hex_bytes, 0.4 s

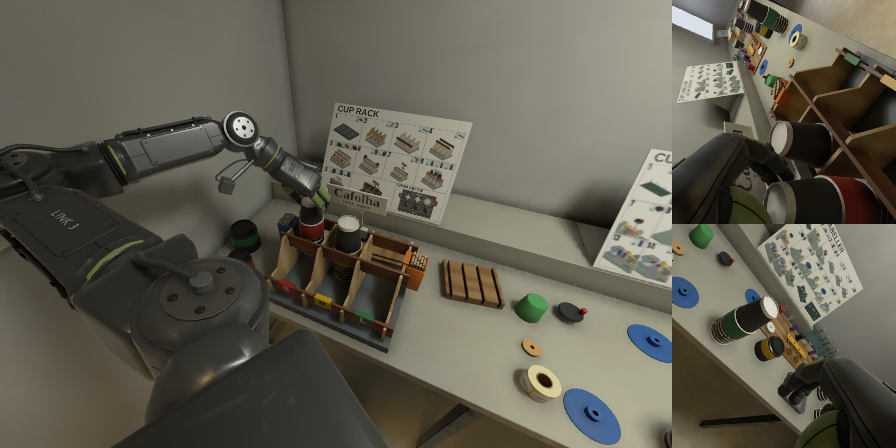R 527 302 -206, 30 94 -17, 50 0 87, 71, tips 15 4 125, 24 90 126, 6 90 126, -9 40 66, -22 39 60. L -62 380 494, 17 91 38, -91 -1 41, 43, tips 14 -18 124, 24 -76 125, 6 -74 125, -10 -43 56, -22 -42 51. Base. Head 55 42. Camera 614, 0 67 74, 100 0 0

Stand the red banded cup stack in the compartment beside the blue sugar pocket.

8008008008008008004128008008008008008008008008008008008008008008008AB80797B80F802816B62800800800800800800800800800800800800800800800800800800800800
